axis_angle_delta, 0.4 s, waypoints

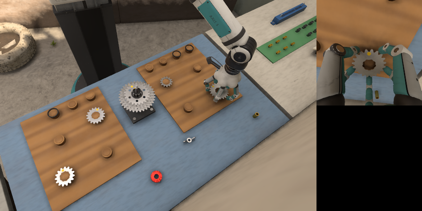R 594 471 35, 0 0 -100, 47 88 0, 82, tips 0 -50 146, 47 -15 147, 28 39 146, -29 40 146, -46 -15 146. Base. Camera 942 21 770, -43 20 -88, 33 94 5

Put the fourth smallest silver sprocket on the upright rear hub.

position: -0.8 -6.0 5.0; rotation: -0.75 0.66 -0.02 0.1; gripper: 6.7; thumb: 0.0 0.2 0.1; index: -0.4 0.1 -0.1; middle: -0.2 -0.3 -0.1; ring: 0.2 -0.4 0.0; little: 0.4 0.0 0.0
base: 0.0 0.0 0.0
